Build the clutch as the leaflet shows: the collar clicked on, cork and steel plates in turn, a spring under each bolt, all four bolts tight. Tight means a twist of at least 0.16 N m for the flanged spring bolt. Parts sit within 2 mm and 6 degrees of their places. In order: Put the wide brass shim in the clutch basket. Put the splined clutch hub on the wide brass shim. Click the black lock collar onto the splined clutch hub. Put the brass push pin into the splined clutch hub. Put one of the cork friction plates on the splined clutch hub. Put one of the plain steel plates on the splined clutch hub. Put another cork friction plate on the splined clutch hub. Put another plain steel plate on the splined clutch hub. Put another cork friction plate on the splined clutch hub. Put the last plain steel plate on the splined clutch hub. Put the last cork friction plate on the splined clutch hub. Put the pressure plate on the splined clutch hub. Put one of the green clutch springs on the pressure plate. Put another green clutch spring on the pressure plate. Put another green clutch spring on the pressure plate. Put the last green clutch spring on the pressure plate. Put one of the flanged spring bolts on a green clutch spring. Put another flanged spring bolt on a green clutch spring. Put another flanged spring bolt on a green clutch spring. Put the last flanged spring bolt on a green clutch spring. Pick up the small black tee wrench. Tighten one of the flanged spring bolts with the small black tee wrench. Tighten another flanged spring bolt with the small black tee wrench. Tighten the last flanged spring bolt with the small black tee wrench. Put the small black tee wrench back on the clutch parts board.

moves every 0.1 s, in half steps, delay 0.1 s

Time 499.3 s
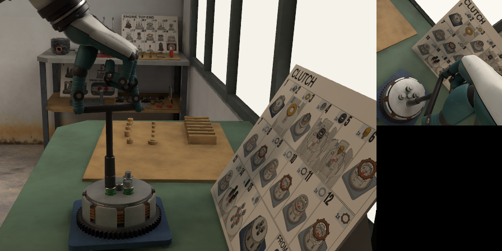C516 R468538416500600500593500537053t515500625i515592627m506545563r490542556l478541551e374521408

R499468504
R502472504499504502500
R508484506499506504500
R515492510499512507500
R521496512498518509500
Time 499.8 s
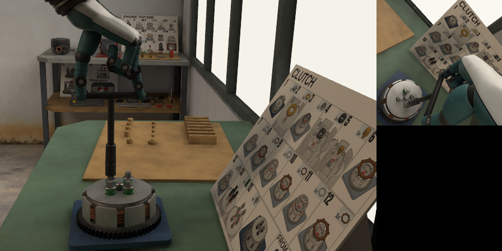C516 R470533417497600500594503533053t515500625i515592627m506545563r490543556l478541551e378519412

R526500516497524513500
R532500518496526515500
R533498519496528515500
R532498518496528515500
R528498517497524513500
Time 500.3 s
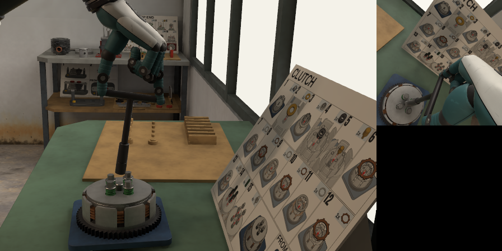C516 R478534421484599500598516510053t515500625i515592627m506545563r490543556l478541551e389513425

R524498514497520510500
R520498511498518509500
R515498510497514508500
R511496509498510506500
R508496506498508503500
